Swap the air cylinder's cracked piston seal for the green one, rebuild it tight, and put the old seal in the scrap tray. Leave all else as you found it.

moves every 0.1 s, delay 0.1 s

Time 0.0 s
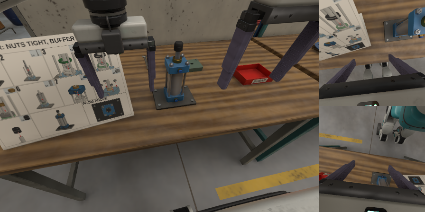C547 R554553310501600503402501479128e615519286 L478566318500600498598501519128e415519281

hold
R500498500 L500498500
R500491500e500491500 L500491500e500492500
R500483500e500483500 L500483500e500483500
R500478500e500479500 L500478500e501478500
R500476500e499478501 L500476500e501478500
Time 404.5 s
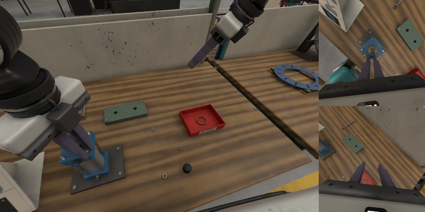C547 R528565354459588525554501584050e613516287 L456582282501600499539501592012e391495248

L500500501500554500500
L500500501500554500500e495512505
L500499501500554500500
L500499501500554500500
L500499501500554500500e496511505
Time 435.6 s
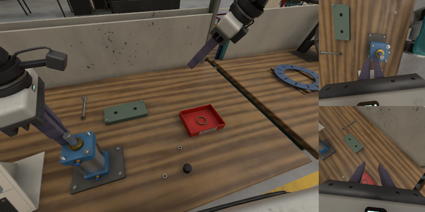C547 R528566354460588525554501584050e614516287 L439582289498600500540501409012e379511245

L503499500500554499500
L503499500500553499500e499506502
L502499500500553499500
L502499500500552499500
L502499499500545499500e499504501
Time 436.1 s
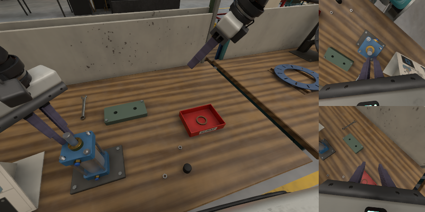C547 R528565354459588525554501584050e613516287 L438582289499600501443500418012e378515246

L502499499500534500515
L502499499500519500509
hold
hold
hold
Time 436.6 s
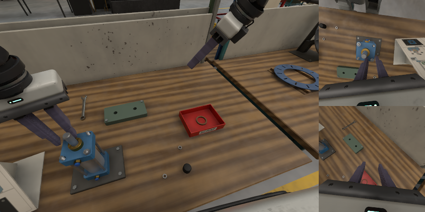C547 R528566354459588525554501584050e613517287 L438582289499600502414500448027e377517247

hold
L500500500500498500500
L500498500500487500500
L500496500500473500500
L500494500500460500500e501492497
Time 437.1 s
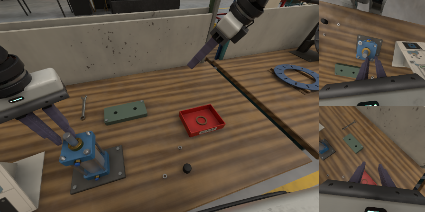C547 R528566354459588525554501584050e613517287 L438581289499600502423501437021e377517247

L500493499500451500500e502489496
L500495500500447500500e502489496
L500497500500446500500e502491497
L500499500500446500500
L500500500500447500500
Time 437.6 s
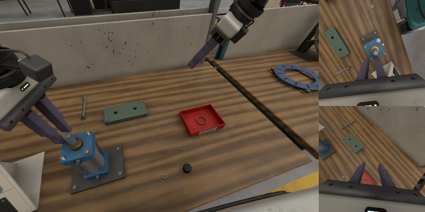C547 R528566354459588525554501584050e613517287 L439578289498600501507501400021e378512245

L500500500500447500500e503491497
L500500499500447500500
L500500499500447500500e503490496
L500500500500446500500
L500500500500446500500
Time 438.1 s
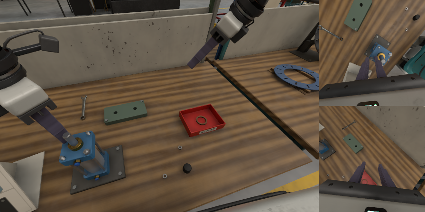C547 R528565354459588525554501584050e613516287 L440578289498600499589501454021e380507244

L500500500500447499500e503490496
L500500500500447499500
L500500500500447500500
L500500500500447500500e506489496
L500501500500446500500
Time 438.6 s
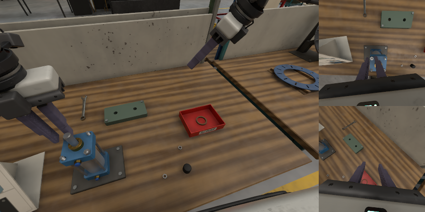C547 R528566354459588525554501584050e613517287 L439579290500600498585501552021e381503242

L500504499500446500500
L500506499500448500500
L500507500500456500500
L500506501500466500479e500501501
L500503501500481500500
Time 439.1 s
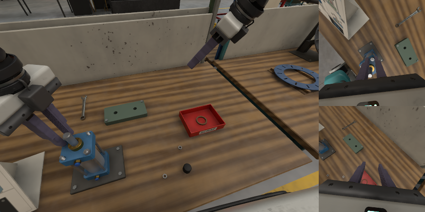C547 R528566354459588525554501584050e613516287 L438581290501600499509501600021e384498241

hold
hold
hold
hold
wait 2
L500500499500514500500
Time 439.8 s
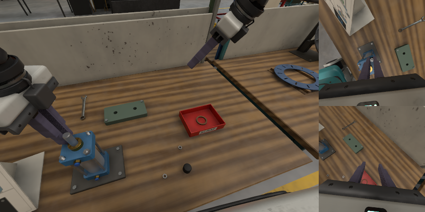C547 R528565354459588525554501584050e613516287 L438582291501600499498501600012e384498241

L500500499500529500500
L500500500500541500500
L500500500500549500500e495509503
L500500500500552500500
L500500500500553500500
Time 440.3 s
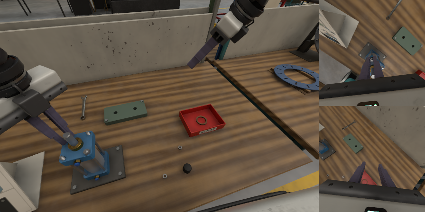C547 R528565354459588525554501584050e613516287 L439582291501600499554501584012e382502242

L501500500500553500500e497509503
L501500500499553500500
L501500500499554500500e498508504
L501500500500554500500
L501500500500553500500e497507502
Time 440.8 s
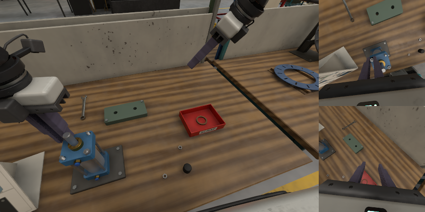C547 R528565354459588525554501584050e613516287 L440582290499600498600501497012e380507244

L501500500500553500500
L501499500500554500500
L501499500500554499500e498507502
L501499500500553499500
L501500500500553500500
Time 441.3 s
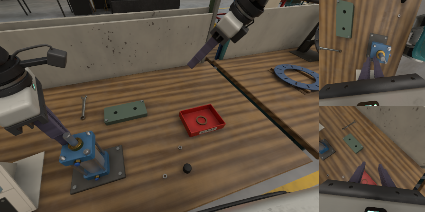C547 R528565354459588525554501584050e613516287 L439582289498600500549501413012e378512246

L501500500500553500500e498506502
L501500500500554500500
L501500500500554499500
L501500499500552499500e499507501
L501500499500544500500
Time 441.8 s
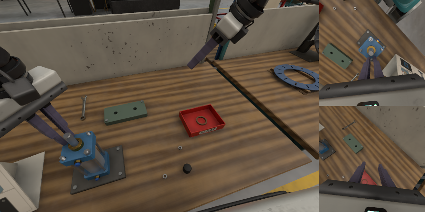C547 R528566354459588525554501584050e613517287 L438582289499600501451501413012e377517247

L501500499500534500514
L501500499500519500509
hold
hold
L500499500500497499500
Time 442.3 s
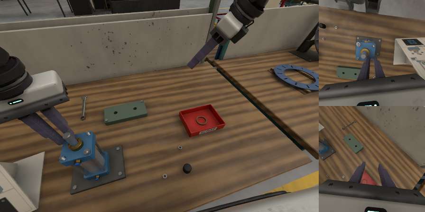C547 R528566354459588525554501584050e613517287 L438582289499600502414500449026e377519247

L500497500500486499500
L500495500500473500500e502492498
L500493500500460501500e503488498
L500492501500451500500e503489498
L500495501500447500500e502491498
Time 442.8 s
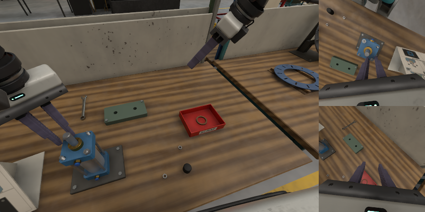C547 R528566354459588525554501584050e613516287 L439580289499600502440501420021e377516247

L500498500499446500500e502492498
L500499500500447500500
L500500500500447500500e502492497
L500500500500447500500
L500500500500446500500
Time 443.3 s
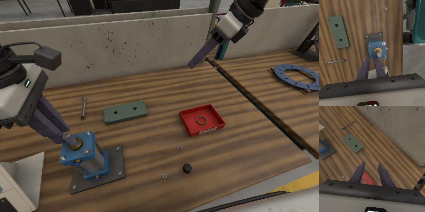C547 R528565354459588525554501584050e613516287 L440578289498600500537501407021e378511245

L500500500500446500500e502490496
L500500500500447500500
L500499500500447500500
L500500499500447499500e504491496
L500500499500447499500
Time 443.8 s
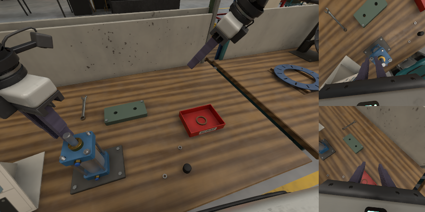C547 R528566354459588525554501584050e613517287 L440578290499600499599501484021e380507244

L500500500500446500500
L501500500500446500500e505488497
L500501500500447500500
L500504501500447500500e506490497
L500508501500448500500e506490498
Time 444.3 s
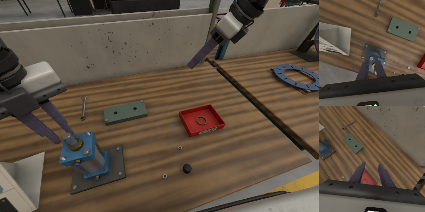C547 R528566354459588525554501584050e613517287 L439579291501600499565501576021e382501242

L500507500500456500500e505492499
L500506500500466500479e503494499
L500503500500481500500
L500501500500494500500
hold
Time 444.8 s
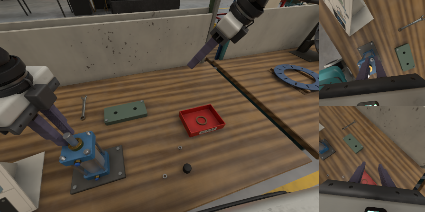C547 R528566354459588525554501584050e613517287 L439582291501600499499501600017e385497241

L500500500500503500500
L500500500500514500500
L500501500500528500500
L500501500500541500500e495509502
L501501500500550499500
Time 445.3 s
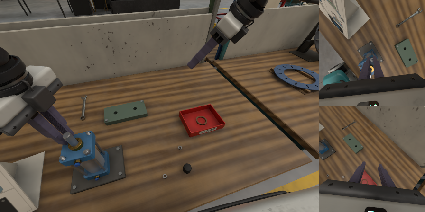C547 R528566354459588525554501584050e613517287 L439582291501600499520501598012e384499242

L501500500500554499500e494511503
L501500500500555499500
L501500500500554500500
L501500501500554500500e496509503
L501500501500554499500
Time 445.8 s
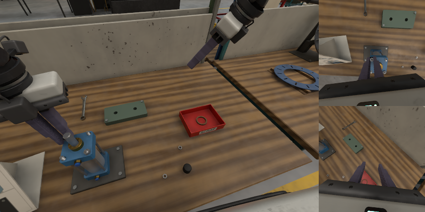C547 R528566354459588525554501584050e613517287 L440582290500600498593501536012e381505244

L501500501500554499500e497509503
L502500501500555499500
L502500501500555500500
L502500501500554499500e498507502
L502500501500554499500
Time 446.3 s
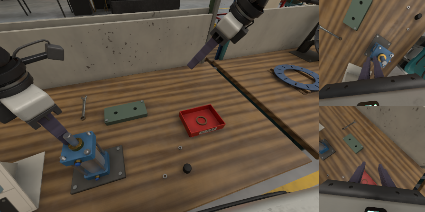C547 R528566354460588525554501584050e614517287 L440582289498600499578501437012e379510245

L502500501500555499500
L502501501500554499500e498508502
L502500501500546499500
L502500500500536499500
L502500500500527499500
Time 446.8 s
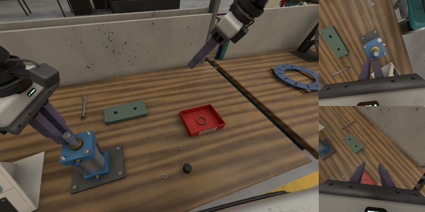C547 R528565354459588525554501584050e613516287 L439582289498600500491500400012e378514246

L502500500500521499500
L502500500500518499500e499500499
L501500500500515499500
L501500500500509500500
hold
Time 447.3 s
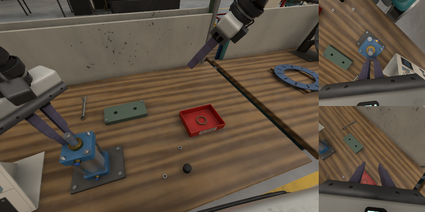C547 R528565354459588525554501584050e613516287 L438582289499600501454500411012e377515247

hold
L501500500500501500514
L501500500500501500510
hold
hold
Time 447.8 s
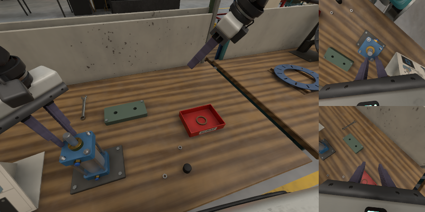C547 R528566354459588525554501584050e613516287 L438582289499600501452500412026e378515247

hold
hold
L500496500
L500488500
L504475499500498500504
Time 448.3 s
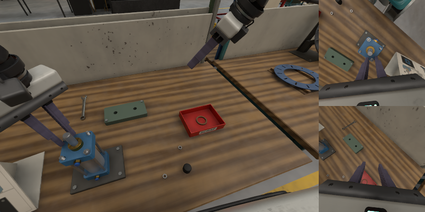C547 R528566354459588525554501584050e613516287 L439581289499600501451500413022e378515247

L510462498500494500500
L522461495500487500500e515475505
L539472492500478500500e524470512
L551493491500471500500e531472520
L555517490500468500500e535479526
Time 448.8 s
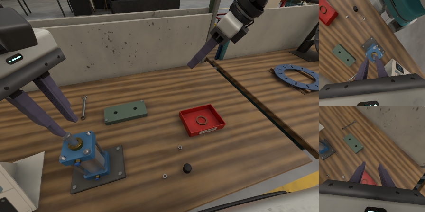C547 R528565354460588525554501584050e613516287 L452564286498600501476501403026e385504249

L553534490500469499500e538486528
L551543490500470499500e541491529
L550547490500471499500e546495531
L549548492500472499500e551499530
L548548493500472499500e555503527
